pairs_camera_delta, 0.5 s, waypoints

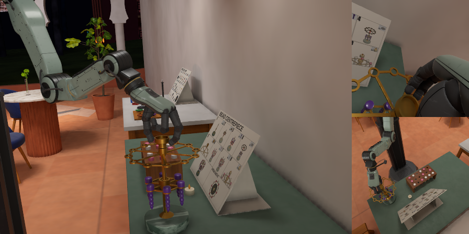R -43 64 1035, 4 97 22, 93 5 -38, 55, tips 20 19 148, 30 93 150, 8 93 150, -14 48 79. Camera 594, -5 -97 -23

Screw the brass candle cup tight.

position x=-1 y=+0 z=+1 rotation rx=-1.4 ry=-39.5 rz=-9.6 grip=+1 thumb thumb_x=-1 thumb_y=-1 thumb_z=+0 index index_x=+1 index_y=-1 index_z=+0 middle middle_x=+0 middle_y=+0 middle_z=+0 ring ring_x=+0 ring_y=+1 ring_z=-1
